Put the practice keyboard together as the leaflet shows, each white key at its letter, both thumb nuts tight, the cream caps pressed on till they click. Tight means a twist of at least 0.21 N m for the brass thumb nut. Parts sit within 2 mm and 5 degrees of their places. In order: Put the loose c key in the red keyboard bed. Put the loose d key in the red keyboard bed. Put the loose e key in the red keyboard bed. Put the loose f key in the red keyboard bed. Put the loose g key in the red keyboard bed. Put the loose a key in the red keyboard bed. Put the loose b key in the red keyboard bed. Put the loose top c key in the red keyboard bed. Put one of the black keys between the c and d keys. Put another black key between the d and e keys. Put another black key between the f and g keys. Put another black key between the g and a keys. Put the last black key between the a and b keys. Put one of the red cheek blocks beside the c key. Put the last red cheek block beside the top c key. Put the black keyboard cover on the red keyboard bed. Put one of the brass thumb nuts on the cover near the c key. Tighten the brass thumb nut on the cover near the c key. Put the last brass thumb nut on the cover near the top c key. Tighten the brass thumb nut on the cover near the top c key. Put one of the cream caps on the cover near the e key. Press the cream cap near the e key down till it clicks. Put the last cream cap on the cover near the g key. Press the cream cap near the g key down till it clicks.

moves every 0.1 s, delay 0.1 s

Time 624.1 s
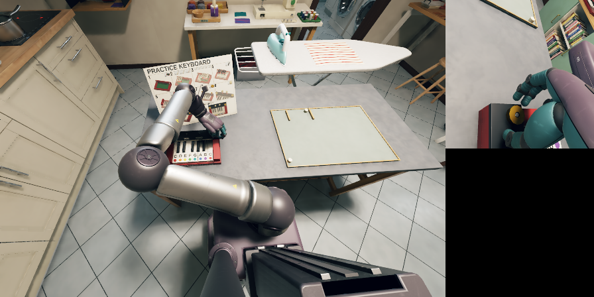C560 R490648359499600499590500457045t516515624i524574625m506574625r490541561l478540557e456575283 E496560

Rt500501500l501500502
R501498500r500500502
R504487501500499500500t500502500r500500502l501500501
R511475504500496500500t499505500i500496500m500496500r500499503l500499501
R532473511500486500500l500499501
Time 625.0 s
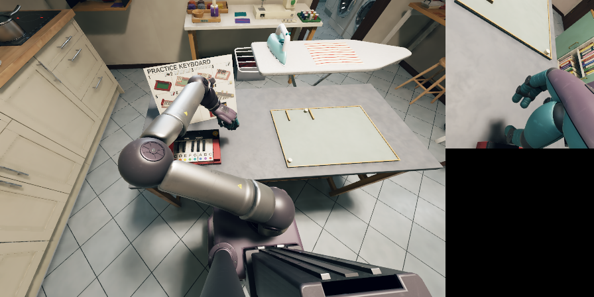C560 R511640367498600498600502490034t515522624i524570625m506570625r490540566l478539560e462565285 E496560

R586500532501458500500t500501500i500500501m501500500r500501500
R586500532501458500500t501504500i500498500m500498500r500500499
R585500532502458500500t500500501i500501500m500501500r500500501
R582501530502460500500t500499500
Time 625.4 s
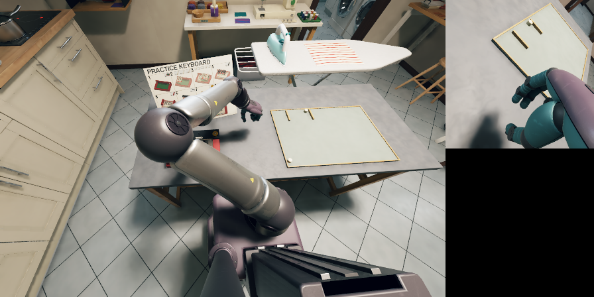C560 R535640376498600497595503531029t515525624i524569625m506569625r490540566l478539560e472556291 E496560

R579501529502462500500t500498500i500501500e581460536
R571501526502466500500e580469532
R563501523503470500500e577477526
R556501521503473500500e575482520
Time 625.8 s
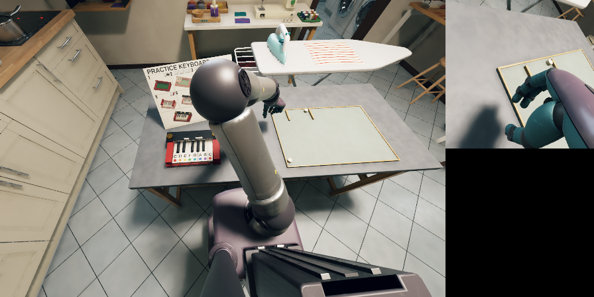C560 R560641385498600497574503567032t515523624i524570625m506570625r490540567l478539560e497542303 E496560

R553501520502475500500e576487517
R552501520502475500500e576493514
R551502519502476500500e573498513
R552502520502475500500e568505514
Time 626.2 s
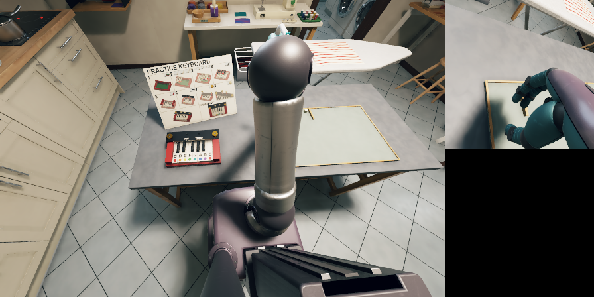C560 R577642391499600497551503586032t515523624i524570625m506570625r490540567l478539560e521537310 E496560

R556503521502473501500e570512517
R561505524502470501500
R568507527502467501500
R575509530502464501500
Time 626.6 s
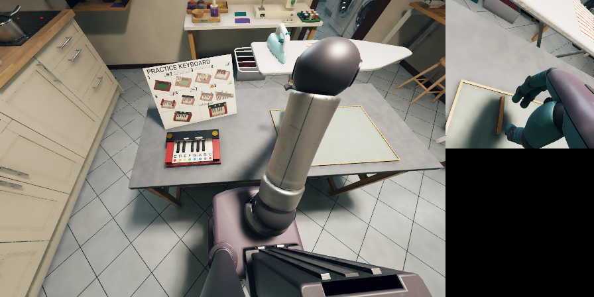C560 R598644400500600497518503598032t515523624i524570625m506570625r490540567l478539560e549543317 E496560

R574509528502465501500
R564509523502469502500
R547506515502478501500
R526503508502487501500
